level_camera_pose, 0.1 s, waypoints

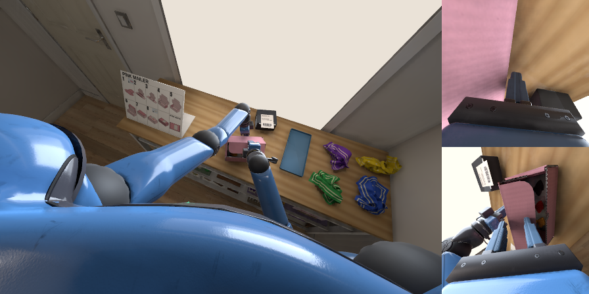R 148 715 379, 4 70 71, -4 71 -70, 37. L 154 823 516, 23 97 -1, 6 0 100, 0. Camera 874, 0 88 47, 100 0 0
R537679345504570571496571430037 L538706379523597499506500600000

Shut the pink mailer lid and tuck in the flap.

R537681346504571570495570429037
